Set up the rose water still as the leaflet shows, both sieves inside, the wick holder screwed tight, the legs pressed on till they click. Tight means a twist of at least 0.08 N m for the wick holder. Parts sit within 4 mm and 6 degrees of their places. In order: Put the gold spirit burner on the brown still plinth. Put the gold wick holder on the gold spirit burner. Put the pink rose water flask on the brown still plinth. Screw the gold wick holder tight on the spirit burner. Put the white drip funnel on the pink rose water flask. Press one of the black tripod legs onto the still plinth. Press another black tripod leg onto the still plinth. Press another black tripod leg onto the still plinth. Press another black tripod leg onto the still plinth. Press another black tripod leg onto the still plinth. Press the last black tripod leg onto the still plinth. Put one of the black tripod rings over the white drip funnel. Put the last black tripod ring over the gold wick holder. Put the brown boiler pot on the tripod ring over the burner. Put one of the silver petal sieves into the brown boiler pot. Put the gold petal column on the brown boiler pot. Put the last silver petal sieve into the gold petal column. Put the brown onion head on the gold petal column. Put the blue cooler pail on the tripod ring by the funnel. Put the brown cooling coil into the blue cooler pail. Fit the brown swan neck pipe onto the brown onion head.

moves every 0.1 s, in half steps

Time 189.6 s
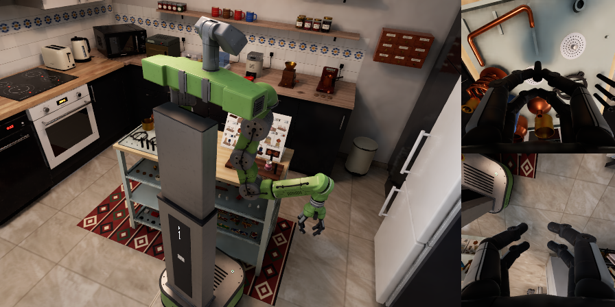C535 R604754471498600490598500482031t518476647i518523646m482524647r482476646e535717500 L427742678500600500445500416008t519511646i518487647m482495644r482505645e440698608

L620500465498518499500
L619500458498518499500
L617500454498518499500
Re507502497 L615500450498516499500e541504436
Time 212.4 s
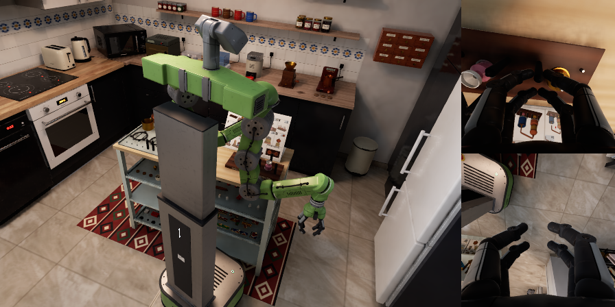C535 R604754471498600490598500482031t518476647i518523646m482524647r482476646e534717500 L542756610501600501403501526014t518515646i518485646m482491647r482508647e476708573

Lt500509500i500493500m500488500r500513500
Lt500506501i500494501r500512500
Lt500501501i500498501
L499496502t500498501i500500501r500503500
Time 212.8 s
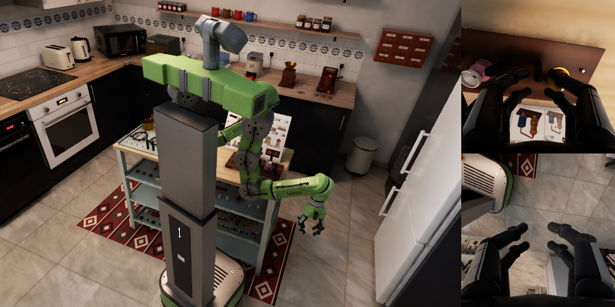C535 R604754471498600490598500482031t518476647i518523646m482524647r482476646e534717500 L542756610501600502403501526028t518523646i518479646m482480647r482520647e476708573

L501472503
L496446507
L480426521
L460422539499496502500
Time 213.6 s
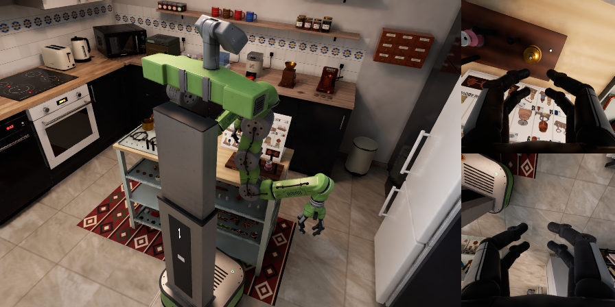C535 R603754471498600490598500482031t518476647i518523646m482524647r482476646e534717500 L525735626502600501400502508025t518521647i518479647m482479647r482521647e472701578

L394498593502466501500
L391500586499466502500
L387502579499464502500
L382504571501464503500
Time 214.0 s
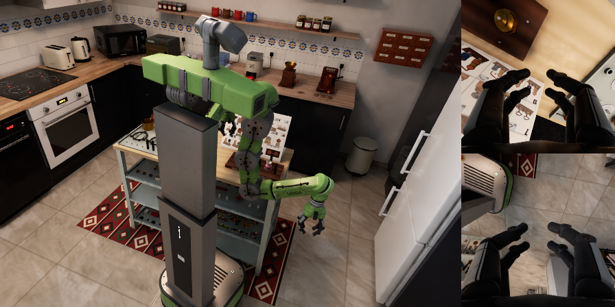C535 R604754471498600490598500482031t518476647i518523646m482524647r482476646e535717500 L503734643502600501401502483025t518521647i518479647m482479647r482521647e466700583

L376508561501464503500
L371510550501464503500
L368512539501464503500
L366514528501464503500
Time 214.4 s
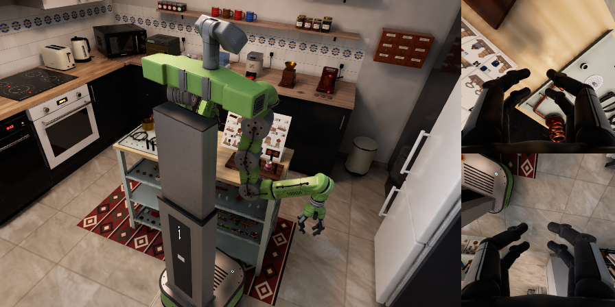C535 R604754471498600490598500482031t518476647i518523646m482524647r482476646e535717500 L477735653502600501409502459025t518521647i518479647m482479647r482521647e458701585

L365516518500464504500
L364518511500464504500
L363518506500464504500
L363516501501466503500
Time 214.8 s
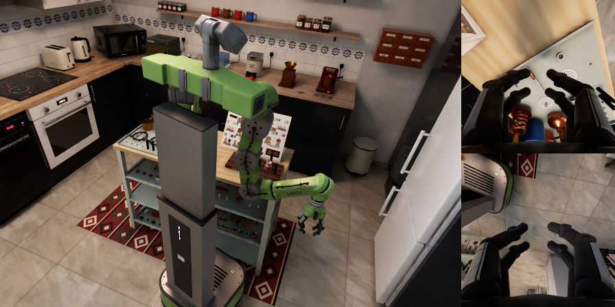C535 R604754471498600490598500482031t518476647i518523646m482524647r482476646e535717500 L449737655500600502422501437025t518521647i518479647m482479647r482521647e451702584

L364516497499466502500
L365514495499466502500
L364514490499466502500
L365514488499468502500
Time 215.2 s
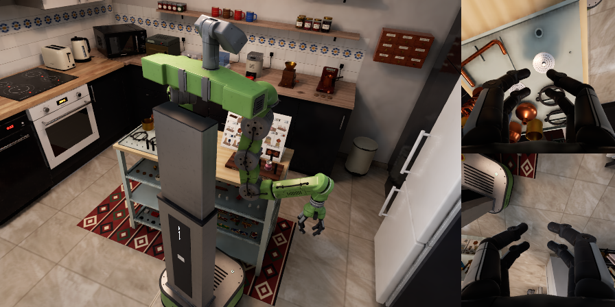C535 R604754471498600490598500482031t518476647i518523646m482524647r482476646e535717500 L422739653500600501439501421025t518521647i518479647m482479647r482521647e443702586

L365514483499468502500
L364514481499466502500
L365516479497462501500
L369522481497462501500
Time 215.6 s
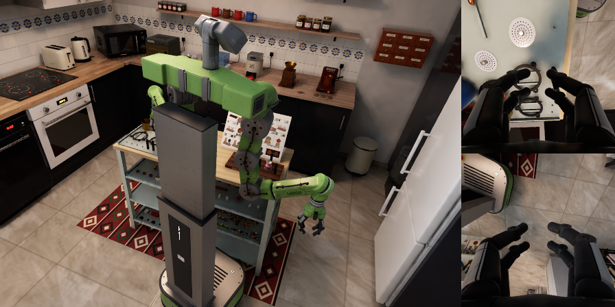C535 R604754471498600490598500482031t518476647i518523646m482524647r482476646e535717500 L394741648500600500460500408025t518521647i518479647m482479647r482521647e433702589

L384528483499470502500
L405536487501482503500
L439542493
L469542497
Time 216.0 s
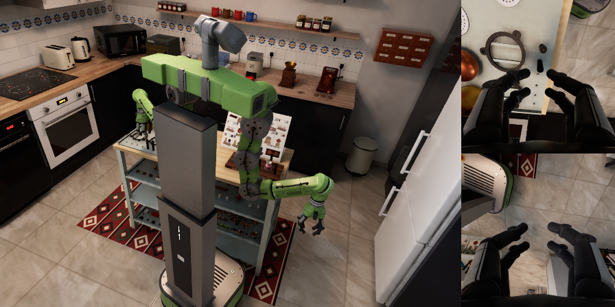C535 R603754471498600490598500482031t518476647i518523646m482524647r482476646e535717500 L375747645501600500474500403025t518521647i518479647m482479647r482521647e424701591

L490528501
hold
L499504506500498500500
Le508472484
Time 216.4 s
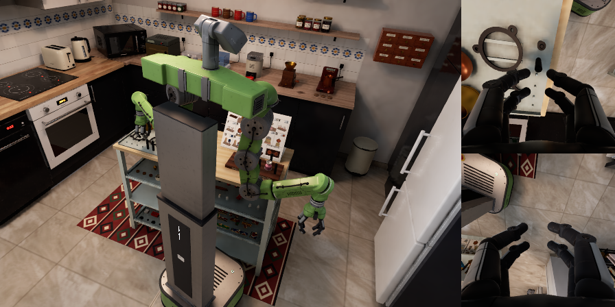C535 R604754471498600490598500482031t518476647i518523646m482524647r482476646e535717500 L374749645500600500474500403025t518521647i518479647m482479647r482521647e423702590

L497506505
L498510503
L498520503
L498532503
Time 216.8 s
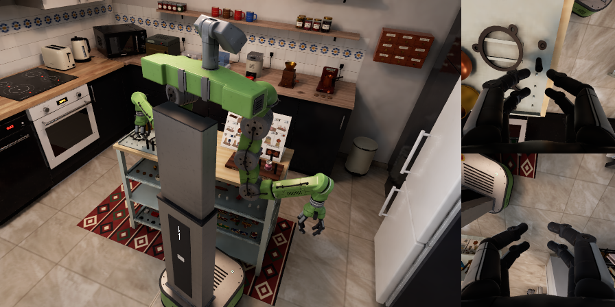C535 R603754471498600490598500482031t518476647i518523646m482524647r482476646e535717500 L374751645500600500475500403025t518521647i518479647m482479647r482521647e423702590

L496540502
L498542503
L498536503
L497526505
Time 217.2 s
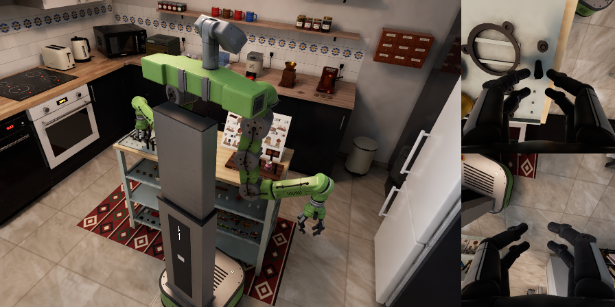C535 R604754471498600490598500482031t518476647i518523646m482524647r482476646e535717500 L374758645500600500475500403025t518521647i518479647m482479647r482521647e424703590

L497514505
hold
L501506503
Lt500496500i500504500m500504500r500496500
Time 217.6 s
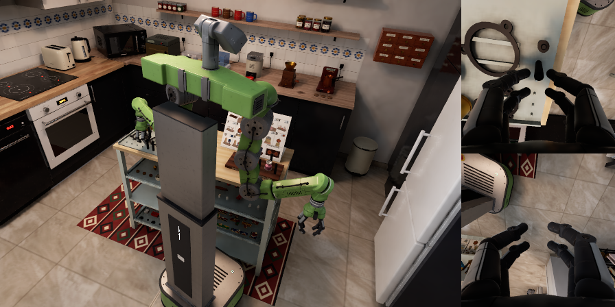C535 R604754471498600490598500482031t518476647i518523646m482524647r482476646e535717500 L374759645500600500475500403025t518521647i518479647m482479647r482521647e424704590

Lt500495500i500505500m500505500r500495500
Lt500495500i500505500m500505500r500495500
Lt500495500i500505500m500505500r500495500
Lt500495500i500505500m500505500r500495500
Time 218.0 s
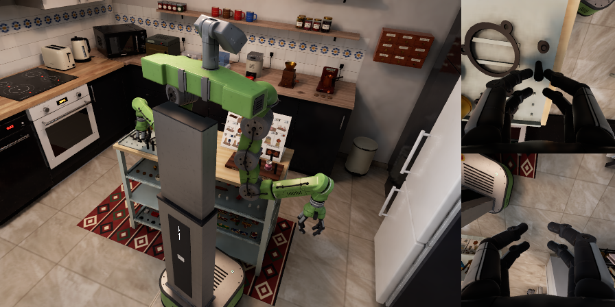C535 R604754471498600490598500482031t518476647i518523646m482524647r482476646e535717500 L374759645500600500475500403015t518515647i518484647m482484647r482515647e424704590

Lt500495500i500505500m500505500r500495500
Lt500500499i500501500m500505500r500495500
Lt500500499m500505500r500495500
Lm500505500r500495500
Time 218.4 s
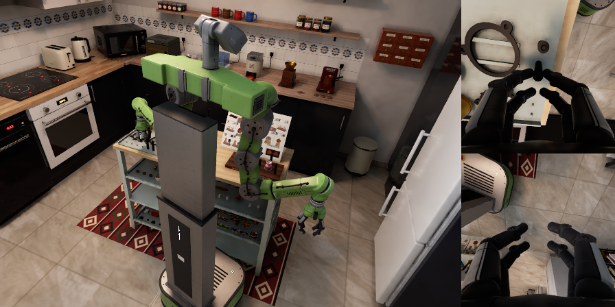C535 R604754471498600490598500482031t518476647i518523646m482524647r482476646e535717500 L374759645500600500475500403013t518514647i518485647m482490647r482510647e424704590

Lm500505500r500495500
Lt500497499i500506498m500504498r500496498
Lt500485493i500523489m500519489r500481489
Lt500475486i500537478m500533477r500468477
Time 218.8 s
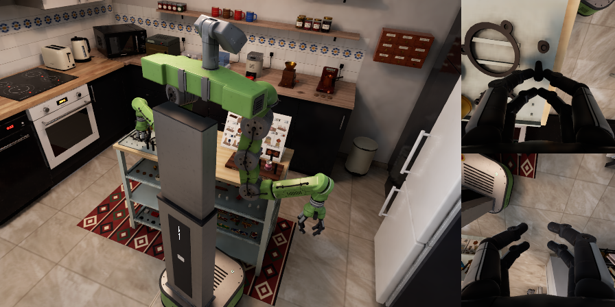C535 R604754471498600490598500482031t518476647i518523646m482524647r482476646e535717500 L374759645500600500475500403011t518514646i518487647m482494646r482506646e424704590

Lt500470482i500541472m500538471r500462471
Lm500537472
Lr500464473
hold
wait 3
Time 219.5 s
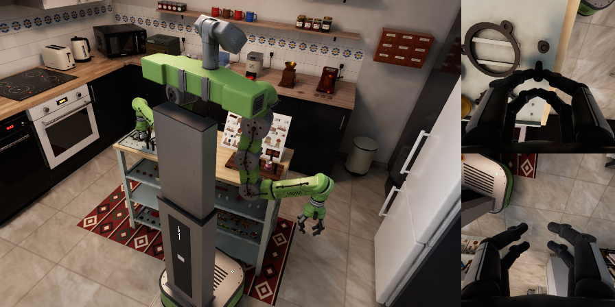C535 R604754471498600490598500482031t518476647i518523646m482524647r482476646e535717500 L374759645500600500475500403008t518512645i518488646m482495645r482504645e424704590

L496506502
hold
hold
L498484503
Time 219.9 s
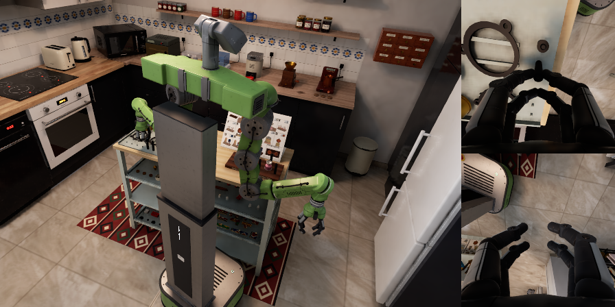C535 R604754471498600490598500482031t518476647i518523646m482524647r482476646e535717500 L373759644500600500475500403008t518512645i518488646m482495645r482504645e424704590

L500462504
L500434507
L507418511500502500500
L521402527500508500500
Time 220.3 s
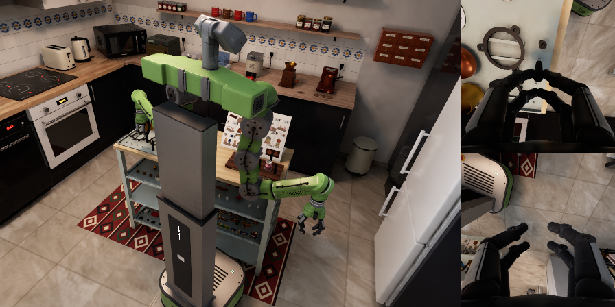C535 R604754471498600490598500482031t518476647i518523646m482524647r482476646e535717500 L375744645499600501474501404008t518512645i518488646m482495645r482504645e423701591

L540402543498518499500
L564424565499534497500
L583454579499546497500
L601482576501550498500
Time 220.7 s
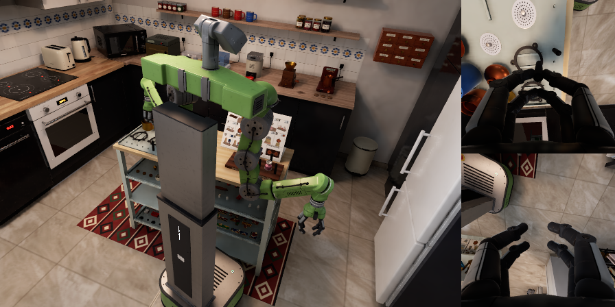C535 R604754471498600490598500482031t518476647i518523646m482524647r482476646e535717500 L389729658500600501450501413008t518512645i518488646m482495645r482504645e426694597

L611498563501546498500
L622508542501540498500
L626508523501536498500
L629512508500532500500
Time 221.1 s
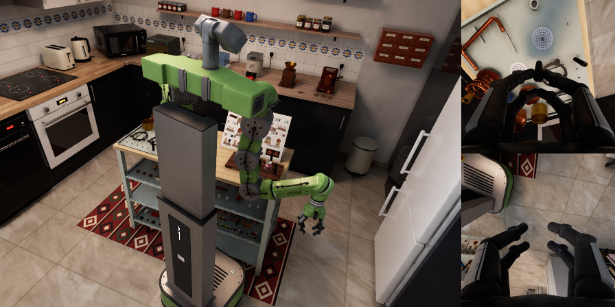C535 R604754471498600490598500482031t518476647i518523646m482524647r482476646e535717500 L414729665500600502428501431008t518512645i518488646m482495645r482504645e436694599

L628512501500528500500
L628512494498526499500
L628512489498524499500
L628512486497522501500
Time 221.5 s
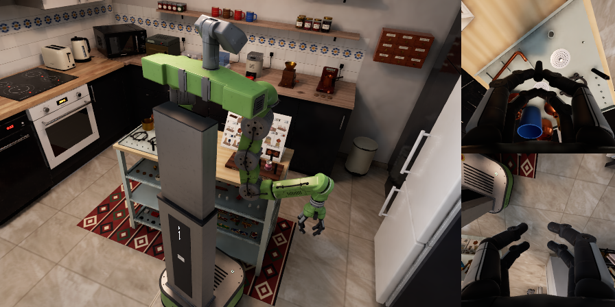C535 R604754471498600490598500482031t518476647i518523646m482524647r482476646e535717500 L441731662499600501416500445008t518512645i518488646m482495645r482504645e447697593

L628514482497520501500
L627514479498520499500
L627514476498522499500
L627514476498524499500
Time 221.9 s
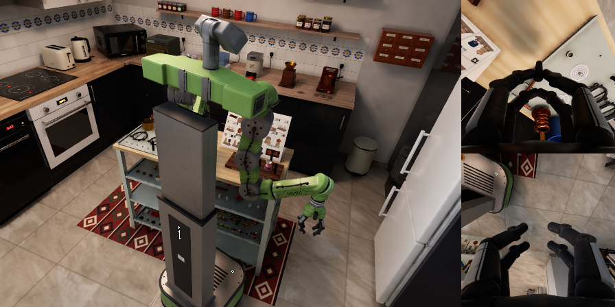C535 R604754471498600490598500482031t518476647i518523646m482524647r482476646e535717500 L468732657498600501409499459008t518512645i518488646m482495645r482504645e456699589

L627514476498524499500
L626514474498524499500
L626516474498526499500
L627516472498528499500
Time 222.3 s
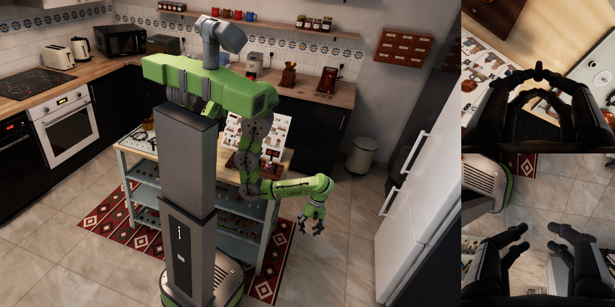C535 R604754471498600490598500482031t518476647i518523646m482524647r482476646e535717500 L494735650498600500403498476008t518512645i518488646m482495645r482504645e464700587

L626518469499530497500
L623520467499534497500
L622522464499540497500
L619528462498546496500
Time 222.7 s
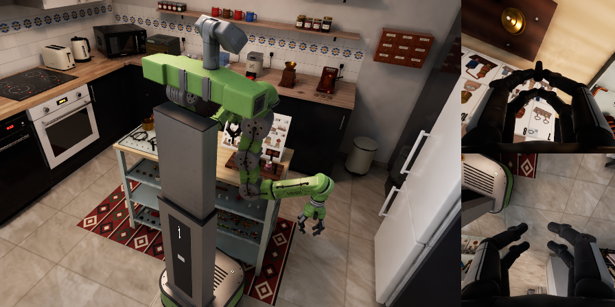C535 R604754471498600490598500482031t518476647i518523646m482524647r482476646e535717500 L520738642498600500400498502008t518512645i518488646m482495645r482504645e474701588

L613534461499550495500
L592544467500538496500
L570552477499524497500
L540552489
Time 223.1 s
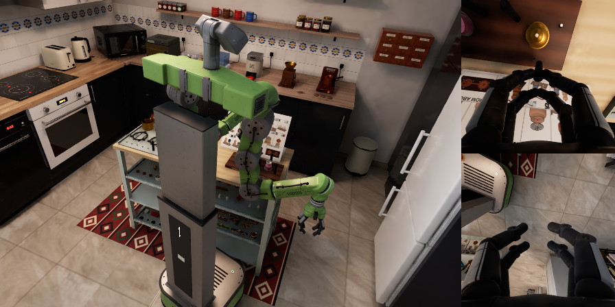C535 R604754471498600490598500482031t518476647i518523646m482524647r482476646e534717500 L537747635499600500403499526008t518512645i518488646m482495645r482504645e482703587

L517544499
L502528504
hold
L499504506501500498500
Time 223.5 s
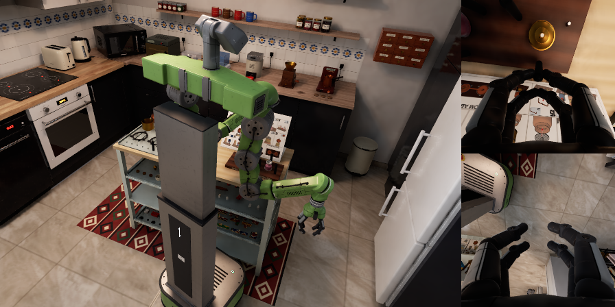C535 R603754471498600490598500482031t518476647i518523646m482524647r482476646e534717500 L538751635500600500403500526008t518512645i518488646m482495645r482504645e482704587

L500504504
hold
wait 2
Le498468492
L501502505
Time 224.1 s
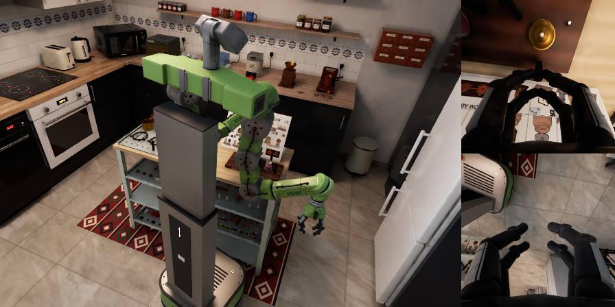C535 R604754471498600490598500482031t518476647i518523646m482524647r482476646e534717500 L538751635500600500403500526008t518512645i518488646m482495645r482504645e482704586

hold
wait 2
L501504503
L501506503501500498500
L501508503500500496500
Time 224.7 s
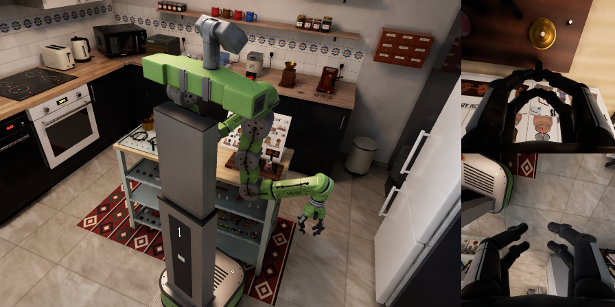C535 R604754471498600490598500482031t518476647i518523646m482524647r482476646e534717500 L539751635501600501403501526008t518512645i518488646m482495645r482504645e482704586

L499510502
L499510502
L501512503
L501514503
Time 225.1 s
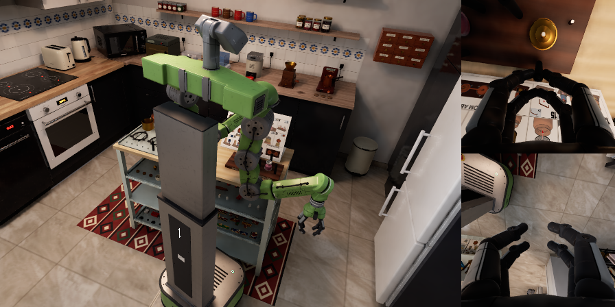C535 R604754471498600490598500482031t518476647i518523646m482524647r482476646e534717500 L539753635502600500403502526008t518512645i518488646m482495645r482504645e481705586

L501516503
L501514503501500498500
L501514503
L501514503
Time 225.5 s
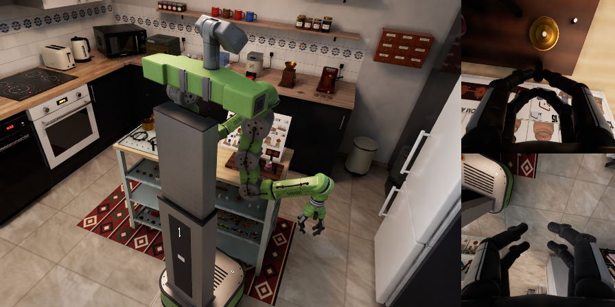C535 R604754471498600490598500482031t518476647i518523646m482524647r482476646e534717500 L539755635503600501403502526008t518512645i518488646m482495645r482504645e481706585

L500514504
L501516503
L499520502
L499522502
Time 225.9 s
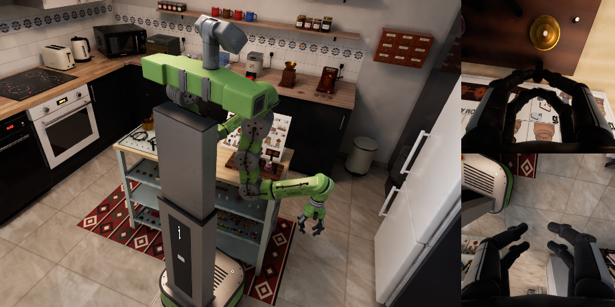C535 R603754471498600491598500482031t518476647i518523646m482524647r482476646e534717500 L539756635503600501403503526008t518511645i518488646m482495645r482504645e481706586

L501504505
L501502503
hold
hold
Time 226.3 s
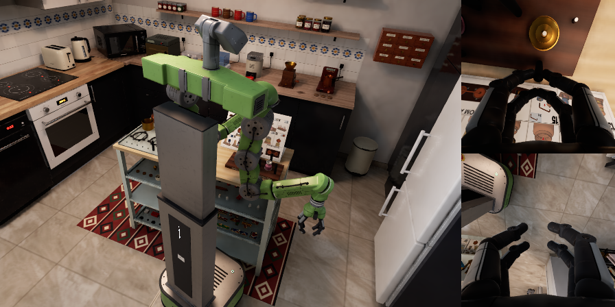C535 R604754471498600490598500482031t518476647i518523646m482524647r482476646e535717500 L539756635503600501403502526008t519512645i518488646m482495645r482504645e481706585

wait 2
Lt500473485i500539474m500535474r500465475
L501504503t500486494i500521490m500519490r500482490
Lt500501500i500501500m500501500r500499500
Li500499500m500499500r500501500
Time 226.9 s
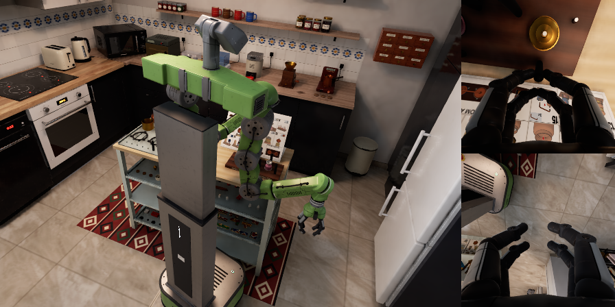C535 R604754471498600490598500482031t518476647i518523646m482524647r482476646e534717500 L539756635503600501403502526011t518514646i518488646m482494646r482506646e481706585

Lt500501500i500499500m500499500r500501500
Lt500501499i500498499m500499499r500501499
Lt500502499i500497499m500498499r500502499
Lt500507500i500493500m500489500r500511500
Lt500508501m500488501r500512501
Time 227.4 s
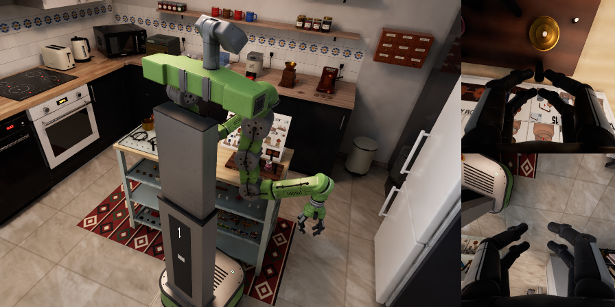C535 R604754471498600490598500482031t518476647i518523646m482524647r482476646e534717500 L539756635503600501403502526018t518518645i518484645m482490645r482509645e481706585

Lt500505501
L498504503t500500501i500498501r500506501
L498488503t500497501m500497501
L500464504
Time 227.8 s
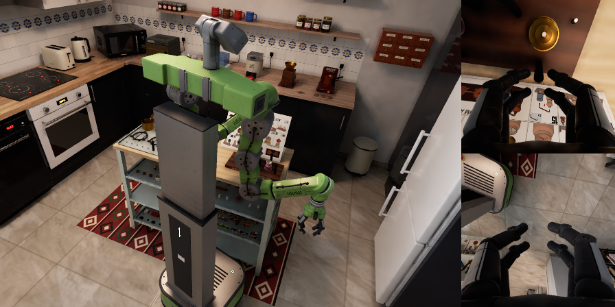C535 R604754471498600490598500482031t518476647i518523646m482524647r482476646e534717500 L539755635503600501403502526026t518522647i518479647m482481646r482520646e481706585

L489440510t500499500
L472428516
L442432526499492502500
L412448540497478501500
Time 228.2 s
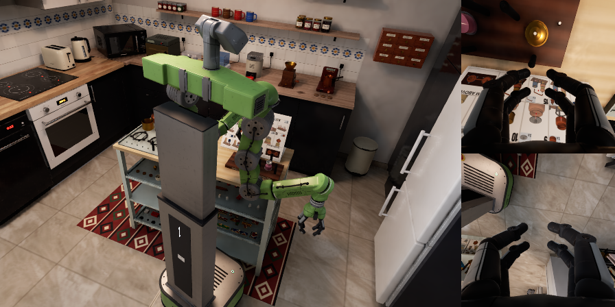C535 R604754471498600490598500482031t518476647i518523646m482524647r482476646e534717500 L533741638503600502403503524025t518520647i518479647m482480647r482520646e479703587

L391468548497470501500
L382480552497468501500
L380490551499470502500
L379494548499470502500
